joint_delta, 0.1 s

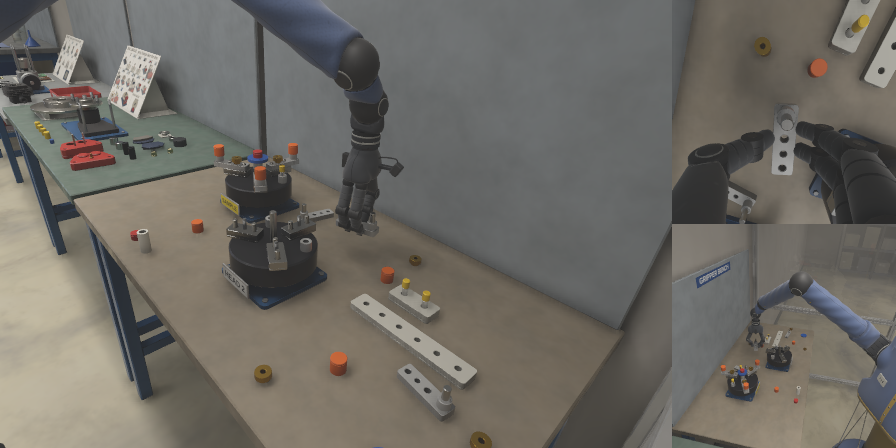R joints 129 14 127 92 41 35 -10, 673 -758 94, 1 -1 -100, -98 17 -1, 25, tips 0 -24 176, 15 24 178, -15 24 178. Torso joints 573. Base. Camera -135 -968 540, 83 27 -48, 34 -94 5

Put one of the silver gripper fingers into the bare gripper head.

R512451448541564496324485t500513496i500490497m500489497 B500500500
